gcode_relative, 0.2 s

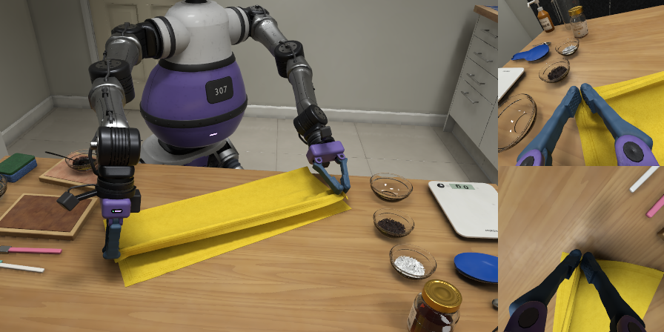R 638 -623 809, 8 -26 -96, -94 31 -17, 2. L 787 -108 810, 84 -34 -42, -38 -93 0, 2. Camera 1231 -802 1356, -64 56 -53, 65 76 2

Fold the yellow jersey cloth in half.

T1 G91 G1 X1.6 Y0.5 Z1.3 A-0.3 B-0.4 C0.0 S5.6
T2 G91 G1 X0.2 Y-1.3 Z2.0 A0.0 B0.0 C0.0 S4.7
